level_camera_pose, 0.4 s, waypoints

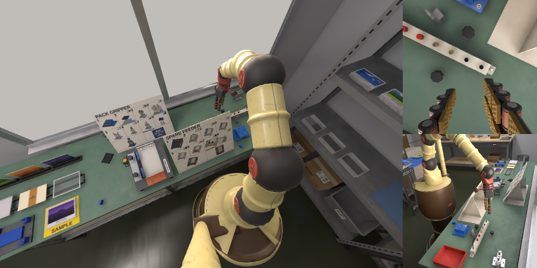R 128 776 641, 0 100 -1, -60 -1 -80, 40. Base. Camera 948, 0 88 47, 100 0 0
R532694410500600499440499420040 B500500500

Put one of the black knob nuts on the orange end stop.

R549702407500600500439500421040
